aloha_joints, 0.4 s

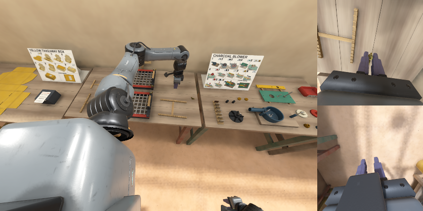R joints 59 11 -79 43 -69 -23 115, 555 -130 771, 0 -1 -100, 0 -100 1, 24. L joints 32 83 -43 74 -78 -4 68, 361 661 940, 0 1 -100, 19 98 1, 13. Torso joints 486. Base. Head 85 58. Camera 166 69 1605, 5 53 -85, 100 -9 0
[0.556, 1.445, -0.747, 1.300, -1.357, -0.063, 1.179, 0.14, 1.025, 0.187, -1.387, 0.749, -1.201, -0.409, 2.006, 0.25, 0.486, 0.000, 0.000, 0.000, 1.482, 1.011]

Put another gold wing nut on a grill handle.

[0.391, 1.857, -0.992, 1.786, -0.952, 0.137, 1.874, 0.00, 1.024, 0.187, -1.387, 0.750, -1.201, -0.409, 2.006, 0.25, 0.486, 0.000, 0.000, 0.000, 1.481, 1.011]
